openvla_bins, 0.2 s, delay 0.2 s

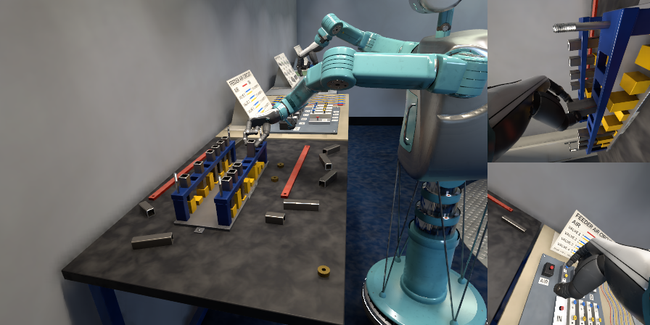R 287 -401 1408, 8 92 39, -79 -18 58, 28, tips 15 17 124, 15 76 125, 6 44 74. L 29 -68 1060, -30 85 -43, 95 23 -21, 9, tips 20 -32 124, 20 -66 125, 7 -45 63. Base. Camera 502, -8 -92 -39

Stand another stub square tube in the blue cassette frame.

128 128 128 128 128 128 75 128 128 128 128 128 128 128 128 128 128 128 128 128 128 128 0 128 128 128 128 128 128 128 128 128 128 128 128
